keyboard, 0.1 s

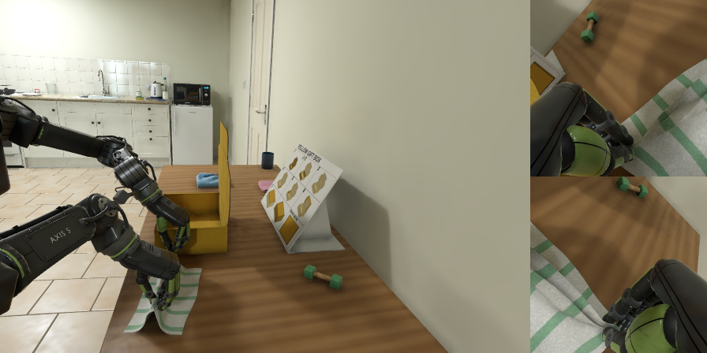R -190 439 555, 0 100 0, 95 0 31, 0, tips 16 33 124, 22 47 125, 4 45 124, -12 47 122, -28 49 109. L -217 438 750, 0 100 0, -100 0 4, 0, tips 15 -39 125, 21 -51 126, 4 -50 126, -12 -47 122, -27 -49 109. Base. Camera 511, 2 29 96, 100 -5 0

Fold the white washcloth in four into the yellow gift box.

R> a10 r11 L> a11 r12 s1
